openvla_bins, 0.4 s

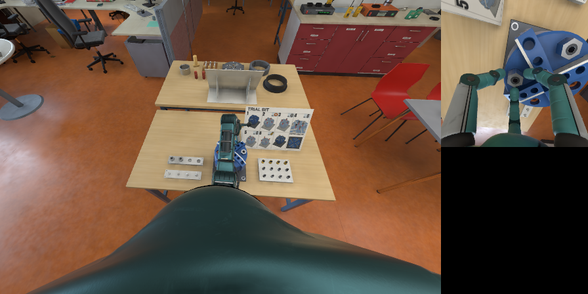R 64 -44 870, 1 53 85, -36 79 -49, 38, tips 0 -27 152, 24 14 153, -24 14 153. Camera 917, 0 -53 -85

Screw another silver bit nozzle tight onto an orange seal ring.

129 129 130 128 122 119 66 128 128 128 128 128 128 128 128 128
